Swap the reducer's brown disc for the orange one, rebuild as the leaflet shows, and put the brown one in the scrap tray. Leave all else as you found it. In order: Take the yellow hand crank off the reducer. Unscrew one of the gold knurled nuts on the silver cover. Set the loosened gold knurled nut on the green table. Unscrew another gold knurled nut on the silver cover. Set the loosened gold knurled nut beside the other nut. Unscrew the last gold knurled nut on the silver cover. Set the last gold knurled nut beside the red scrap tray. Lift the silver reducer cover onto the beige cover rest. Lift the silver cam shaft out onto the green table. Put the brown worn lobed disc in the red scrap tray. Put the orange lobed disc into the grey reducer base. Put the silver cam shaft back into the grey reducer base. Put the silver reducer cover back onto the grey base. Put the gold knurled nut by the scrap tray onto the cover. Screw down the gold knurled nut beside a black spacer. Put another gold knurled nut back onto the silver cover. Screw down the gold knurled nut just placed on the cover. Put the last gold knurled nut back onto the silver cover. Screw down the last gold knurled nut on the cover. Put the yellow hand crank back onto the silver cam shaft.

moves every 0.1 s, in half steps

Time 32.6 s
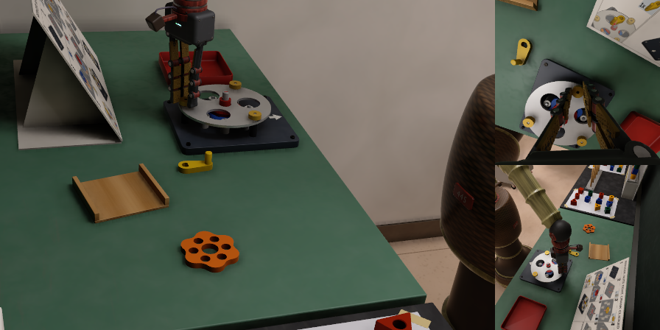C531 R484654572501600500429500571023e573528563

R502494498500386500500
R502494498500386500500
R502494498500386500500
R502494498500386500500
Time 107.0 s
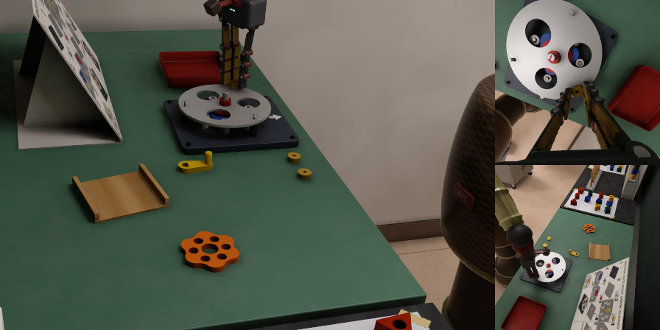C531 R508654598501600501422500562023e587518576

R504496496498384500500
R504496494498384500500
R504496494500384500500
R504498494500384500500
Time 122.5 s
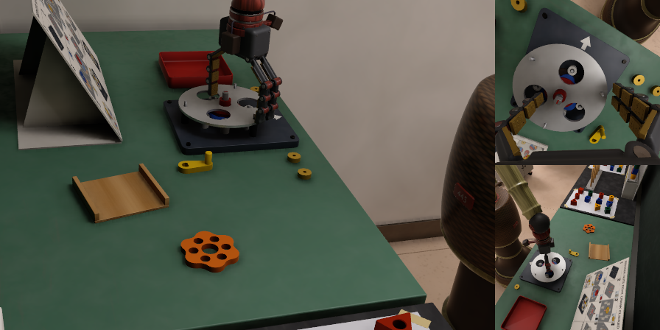C531 R509660572500600500573500431132e586518563

hold
hold
hold
hold
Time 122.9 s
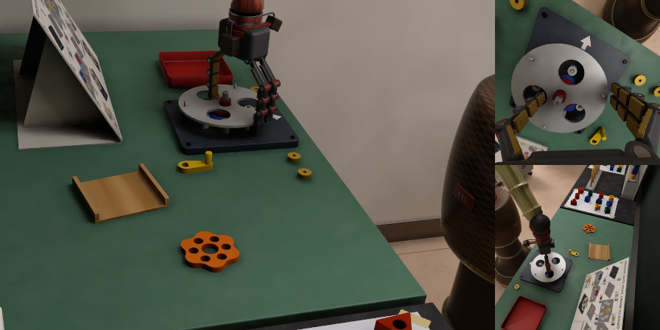C531 R509660572500600500573500431124e585518564

hold
hold
hold
hold
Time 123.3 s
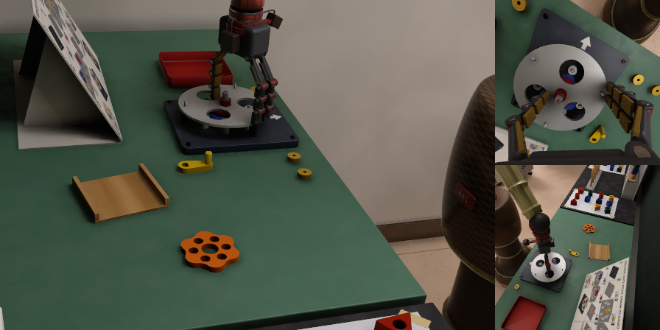C531 R509659572500600500573500431113e585517563

hold
hold
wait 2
R502496500
hold
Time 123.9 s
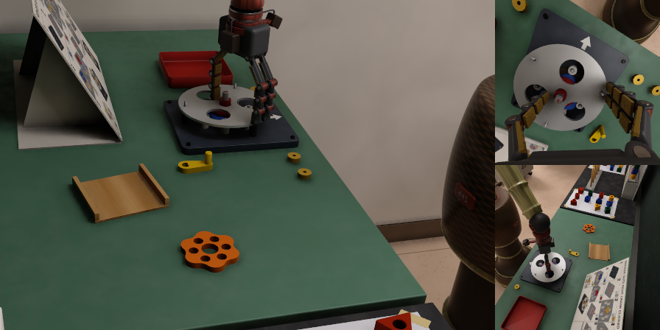C531 R509659572500600500573500431112e586517563

hold
R504498498
hold
R504496498
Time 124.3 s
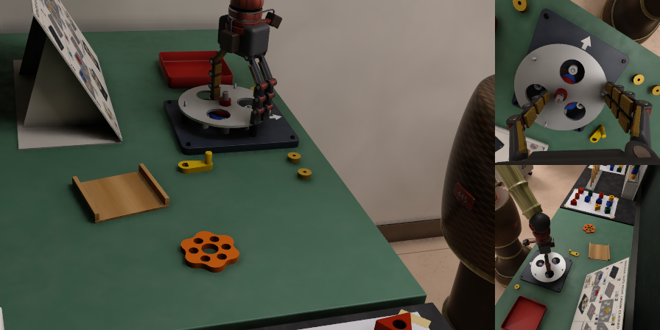C531 R509659572500600500573500431112e586517563

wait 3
R502496500500500500520
hold
hold
R502496498
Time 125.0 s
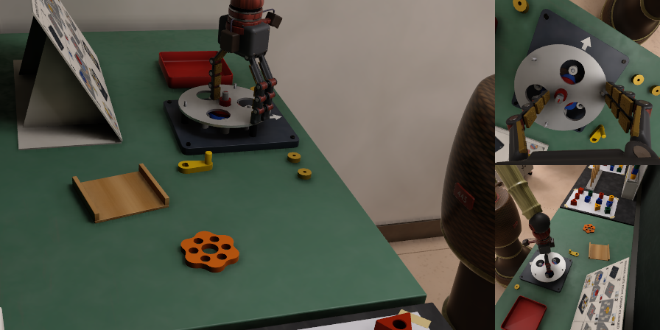C531 R509659572500600500573500431112e586517564

hold
hold
hold
hold
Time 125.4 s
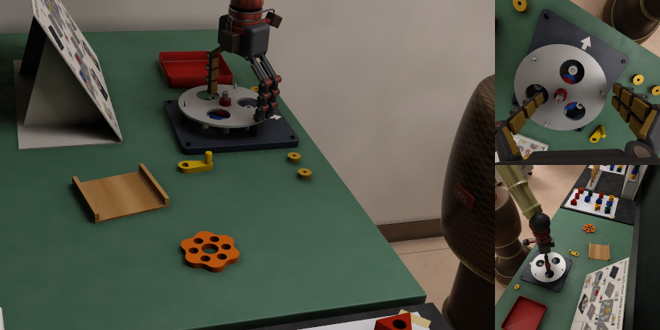C531 R509658572500600500573500431132e586517564

R502496498500500500480
hold
hold
hold
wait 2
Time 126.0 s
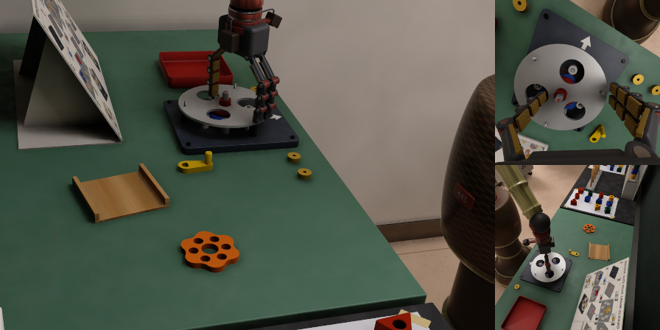C531 R509658572500600500573500431124e586517563

hold
hold
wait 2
R502496500500500500520
hold
